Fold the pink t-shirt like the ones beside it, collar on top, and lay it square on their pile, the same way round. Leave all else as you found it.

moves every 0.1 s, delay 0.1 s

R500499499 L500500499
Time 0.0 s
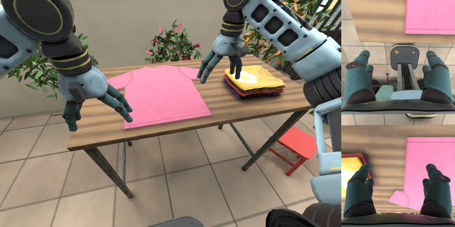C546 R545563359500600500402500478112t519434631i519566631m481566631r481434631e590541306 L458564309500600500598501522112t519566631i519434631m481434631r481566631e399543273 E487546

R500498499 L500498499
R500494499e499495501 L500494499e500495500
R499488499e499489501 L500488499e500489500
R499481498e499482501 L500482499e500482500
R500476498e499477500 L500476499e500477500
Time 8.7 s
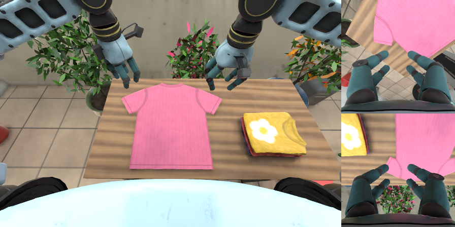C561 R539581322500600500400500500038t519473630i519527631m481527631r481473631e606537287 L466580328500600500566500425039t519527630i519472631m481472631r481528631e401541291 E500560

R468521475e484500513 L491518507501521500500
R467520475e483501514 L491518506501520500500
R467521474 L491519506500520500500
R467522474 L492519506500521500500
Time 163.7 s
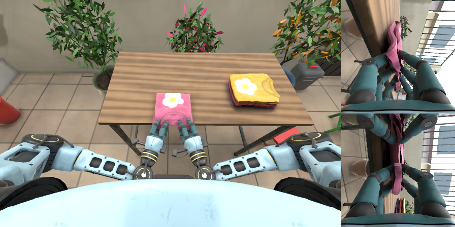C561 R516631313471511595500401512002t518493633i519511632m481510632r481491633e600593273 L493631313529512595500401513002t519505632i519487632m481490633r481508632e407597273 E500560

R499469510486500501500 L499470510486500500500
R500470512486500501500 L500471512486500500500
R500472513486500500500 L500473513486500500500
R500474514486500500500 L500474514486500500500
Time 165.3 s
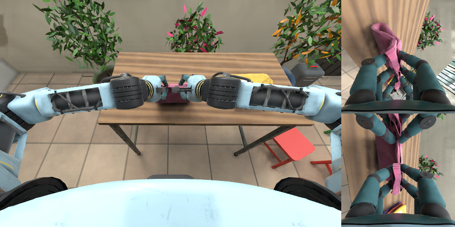C561 R516599337471570566500431573002t518492633i519510632m481510631r481490633e607565286 L493599337529570565500432573002t518504631i519486632m481489633r481507632e402571289 E500560

R501483521489500501500 L500482520488500500500
R501486517490500500500 L500485518490500500500
R501489513492500500500 L500488514493500500500
R500492509494500500500 L499492510495500500500
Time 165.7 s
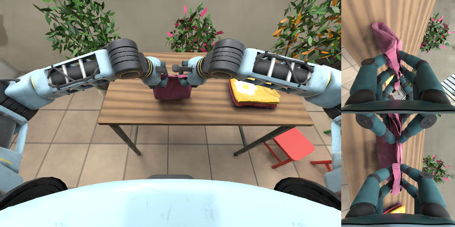C561 R516593345470578555500442582002t518492633i519510632m481509631r481490633e604559290 L493593344529579554500443582002t518504631i519486632m481489633r481507632e405566292 E500560

R500495505 L499495505
hold
hold
hold
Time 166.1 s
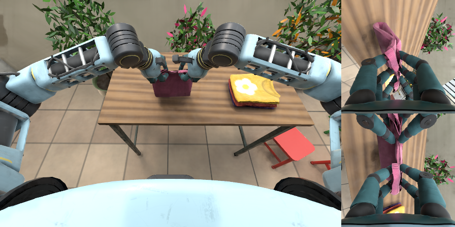C561 R516591347470581551500447585002t518492633i519510632m481509631r481490633e603558291 L493591347529581551500447585002t518504631i519486633m481489633r481507632e407564294 E500560

R500498499 L500497499
R500492499e499491501 L500491499e500491501
R500483499e499483501 L500482499e501483501
R500473499e499476501 L500473499e500475501
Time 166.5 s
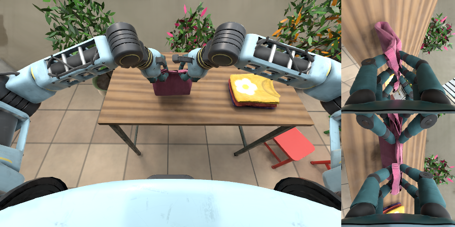C561 R516591347470581551500447585002t518492633i519510632m481509631r481490633e603558291 L493591347529581551500447585002t518504631i519486633m481489633r481507632e407564294 E500560

R500471498e499475501 L499471498e501474501
R500473498e499476501 L499473498e501476501
R500477499e499479501 L499477499e501479500
R500477499e499478501 L500477499e501478500
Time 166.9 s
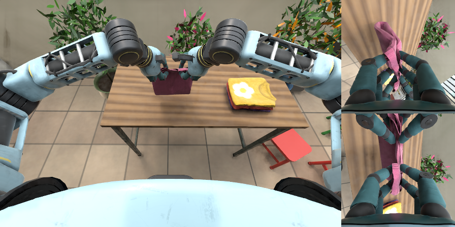C561 R516589347470581551500447585002t518492633i519510632m481509631r481490633e603557292 L493589347529581551500447585002t518504631i519486633m481489633r481507632e407563294 E500560

R500477499e499477501 L500477499e501477500
R500477499e499477501 L500477499e500476500
R500478499e499478500 L500478499e500478500
R500483499e499480500 L499484499e500480499
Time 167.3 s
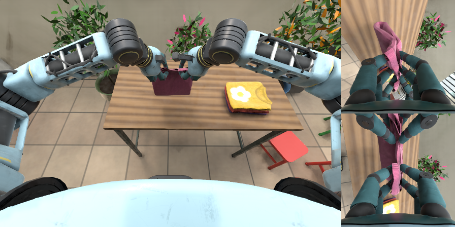C561 R516590347470581551500447585002t518492633i519510632m481509631r481490633e603557291 L493589347529581551500447585002t518504631i519486633m481489633r481507632e407563294 E500560

hold
hold
L500499498
hold
